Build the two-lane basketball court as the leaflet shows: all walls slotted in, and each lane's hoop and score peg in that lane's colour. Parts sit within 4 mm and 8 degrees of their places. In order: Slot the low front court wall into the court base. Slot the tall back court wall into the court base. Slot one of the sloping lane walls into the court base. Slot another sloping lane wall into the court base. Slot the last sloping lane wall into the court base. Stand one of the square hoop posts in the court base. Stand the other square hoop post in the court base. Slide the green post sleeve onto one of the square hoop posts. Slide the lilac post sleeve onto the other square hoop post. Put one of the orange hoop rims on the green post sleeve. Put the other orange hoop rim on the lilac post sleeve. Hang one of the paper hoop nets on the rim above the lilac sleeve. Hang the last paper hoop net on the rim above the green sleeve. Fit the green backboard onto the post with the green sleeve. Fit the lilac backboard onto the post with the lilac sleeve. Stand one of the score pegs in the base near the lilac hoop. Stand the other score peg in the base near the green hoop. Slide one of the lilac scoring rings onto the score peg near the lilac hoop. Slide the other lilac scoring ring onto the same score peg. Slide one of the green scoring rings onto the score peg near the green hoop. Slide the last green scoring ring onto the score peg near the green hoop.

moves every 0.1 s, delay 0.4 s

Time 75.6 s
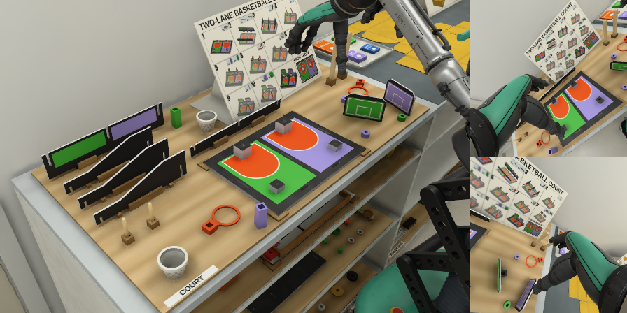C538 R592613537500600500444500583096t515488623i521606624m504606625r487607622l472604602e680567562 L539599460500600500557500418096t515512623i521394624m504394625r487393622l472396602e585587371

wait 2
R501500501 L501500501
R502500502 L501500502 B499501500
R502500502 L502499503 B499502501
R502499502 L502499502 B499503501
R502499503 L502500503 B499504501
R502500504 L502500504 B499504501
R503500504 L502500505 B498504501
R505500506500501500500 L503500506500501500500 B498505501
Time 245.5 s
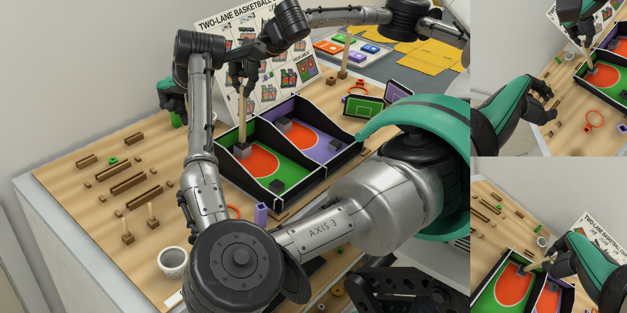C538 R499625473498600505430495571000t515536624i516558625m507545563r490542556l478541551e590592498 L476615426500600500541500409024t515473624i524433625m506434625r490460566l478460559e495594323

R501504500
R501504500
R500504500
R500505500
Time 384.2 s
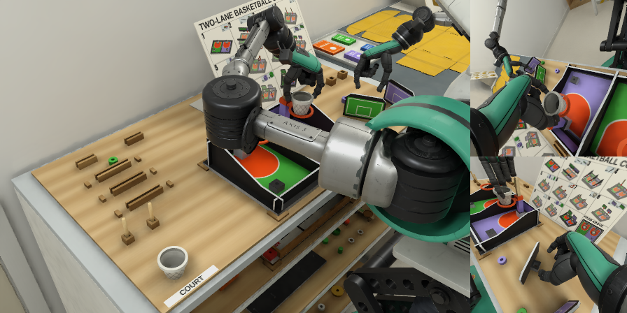C538 R589653529485589457405500533027t515517624i515576625m507544574r490540566l479539560e685594495 L536639491497599510402499479033t515486624i515420625m506456565r490459557l478459552e495596404

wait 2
L500501499
L500503500
L500505500
L500506501
L500506501
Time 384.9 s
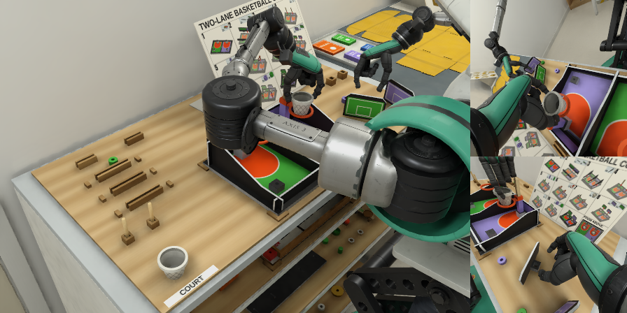C538 R589653529485589457405500533027t515517624i515576625m507544574r490540566l479539560e685594495 L536639491497599510402499479033t515486624i515420625m506456565r490459557l478459552e495596404

L501506500
L501506500
L500506500
L500505500
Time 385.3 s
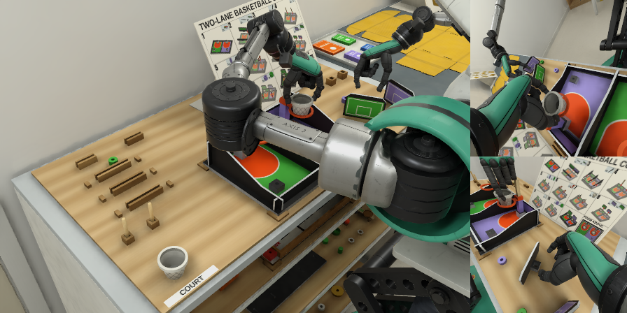C538 R589653529485589457405500532027t515517624i515576625m507544574r490540566l479539560e685594495 L536641491496599510402499479033t515486624i515420625m506456565r490459557l478459552e495597404

L500505499
L500504500
L500503500
hold
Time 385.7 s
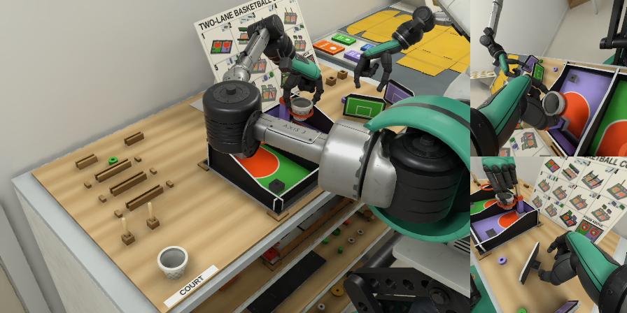C538 R589653529485589457405500532027t515517624i515576625m507544574r490540566l479539560e685594495 L536644492497599510402499479033t515486624i515420625m506456565r490459557l478459552e495598404

hold
hold
hold
hold
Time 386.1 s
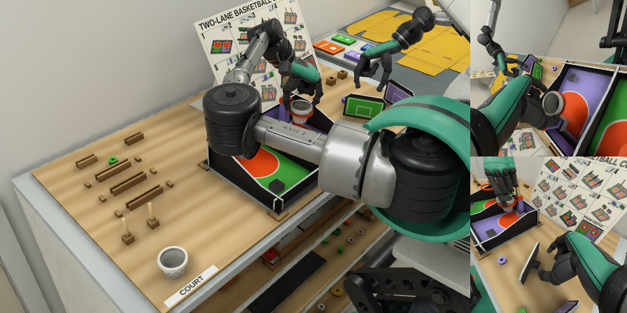C538 R589653529485589457405500532027t515517624i515576625m507544574r490540566l479539560e685594495 L537646492497599510402499479033t515486624i515420625m506456565r490459557l478459552e495599404

Lt501496500i500504500
Lt499500500i500501500
Lt500501500i500499500
Lt500502500i500498500
Lt500502500i500498500
Lt500503500i500497500
Lt500508500i500492500m500501504r500500502l500500502
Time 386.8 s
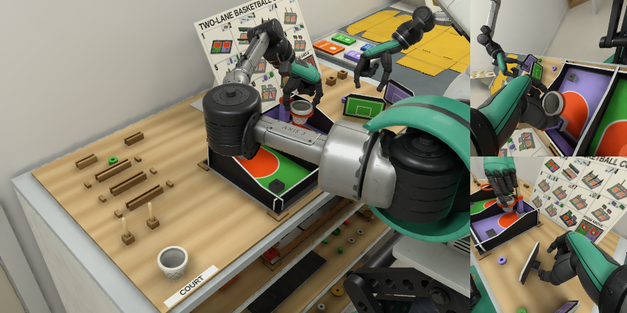C538 R589653529485589457405500532027t515517624i515576625m507544574r490540566l479539560e685594495 L537646492497599510402499479035t515487624i515419626m506456565r490459557l478459552e495599404

Lt500509500i500492500m500500506r500500504l500500503
Lm500501507r500501503l500501503
Lt500503500m500500505r500502504
Lm500500503r500502504l500500502
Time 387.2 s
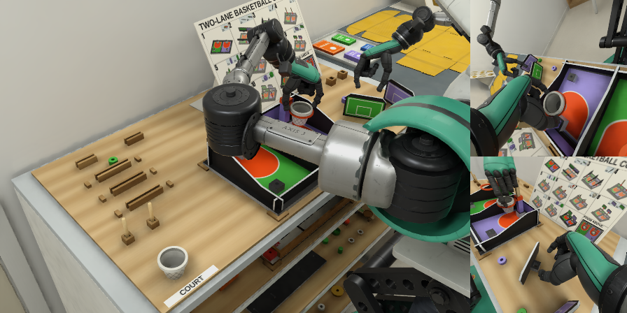C538 R589653529485589457405500533027t515517624i515576625m507544574r490540566l479539560e685594495 L536646492497599510402499479041t515491624i515414626m506456565r490459558l478459553e495599404

Lm500500502l500500503
Ll500500502
Lm500500501r500499501
Lr500499501l501500501
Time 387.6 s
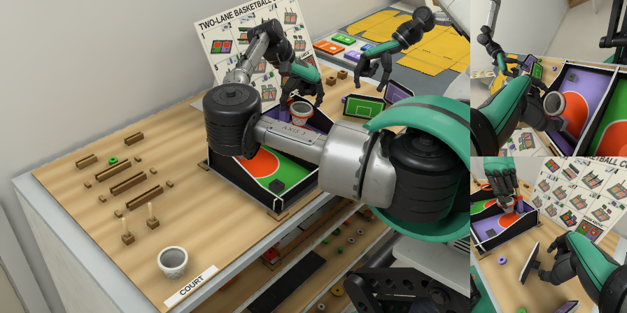C538 R589653529485589457405500532027t515517624i515576625m507544574r490540566l479539560e685594495 L537646492497599510402499479050t515498624i515409626m506457573r490461563l478460556e495599404

Lr500499501
hold
L500496500l500501501
L501491499
L502484499
L502479498
L502476498e500486500
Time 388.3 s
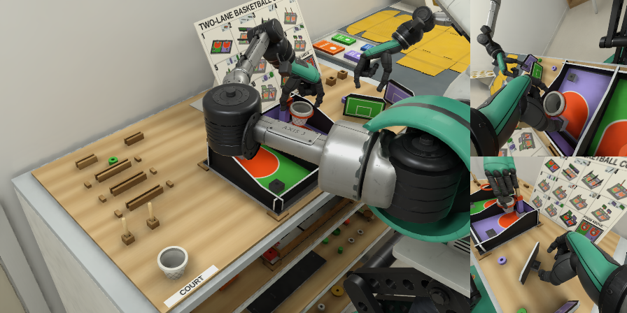C538 R589653529485589457405500532027t515517624i515576625m507544574r490540566l479539560e685594495 L536645492497599510402499479050t515498624i515409626m506457574r490460566l479460559e495599404

L502475497
L498475491
L491478481500499500500
L483484471500498500500
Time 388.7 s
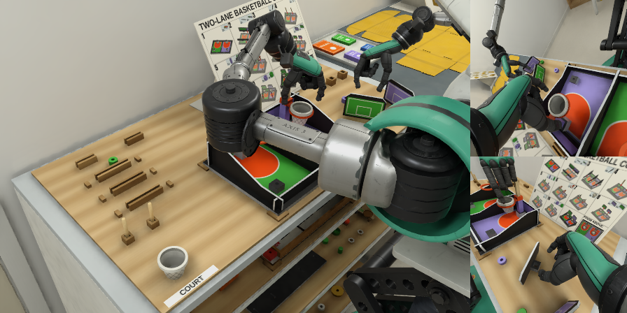C538 R589653529485589457405500532027t515517624i515576625m507544574r490540566l479539560e685594495 L537639491496599510402499479050t515498624i515409626m506457574r490460566l478461560e495595404

L478491463500497500500e481497462
L475495460500497499500e482499457
L474496459500497499500e485501455
R500499500 L475496459500497500500e488501455
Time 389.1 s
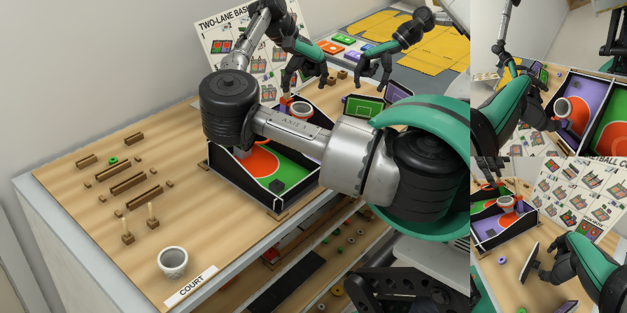C538 R589653529485589457405500532027t515517624i515576625m507544574r490540566l479539560e685593495 L535629486496599511402498478050t515498624i515409626m506457574r490460566l478461560e491592397

L475498459500497500500e491502455
L474498460499497500500e495503456
L473497461500497499500e498502456
L474499461500497499500e501502456
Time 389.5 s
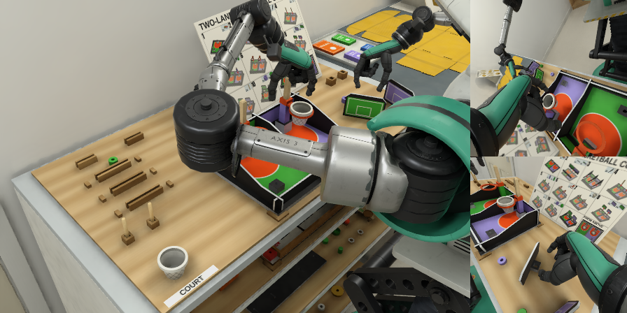C538 R589653529485589457405500533027t515517624i515576625m507544574r490540566l479539560e685594495 L523626466496599512404499473050t515498624i515409626m506457574r490460566l478461560e484591377

L474504460499496500500e503505457
L473504461499496500500e506502458
L473508461499496500500e509503459
L473507462500496500500
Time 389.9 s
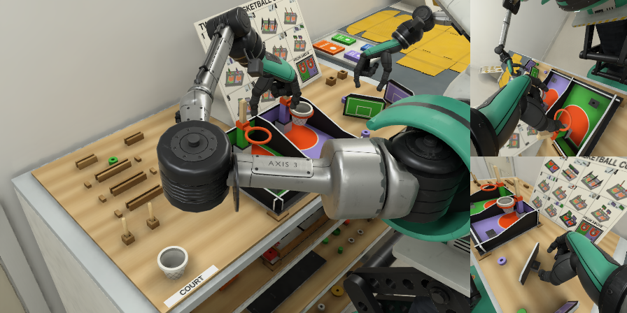C538 R589653529485589457405500532027t515517624i515576625m507544574r490540566l479539560e685594495 L512626449496599512405500468050t515498624i515409626m506457574r490460566l478461560e483593358

L474509463500496500500
L473511463499496500500
L472510463499495500500
L472510463499495500500
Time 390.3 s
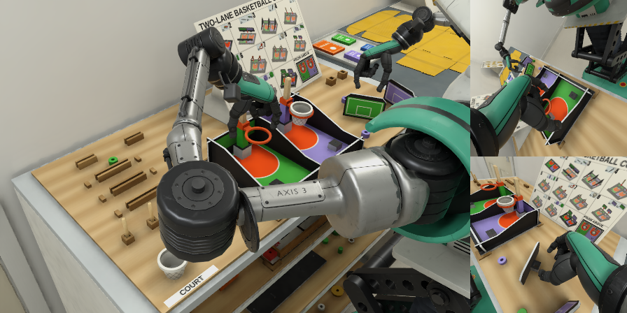C538 R589653529485589457405500533027t515517624i515576625m507544574r490540566l479539560e685593495 L501628433495599512407500462050t515498624i515409626m506457574r490460566l478461560e487594339

L472510462499496500500
L472510463500496500500
L473510463500495500500
L473511464499495500500
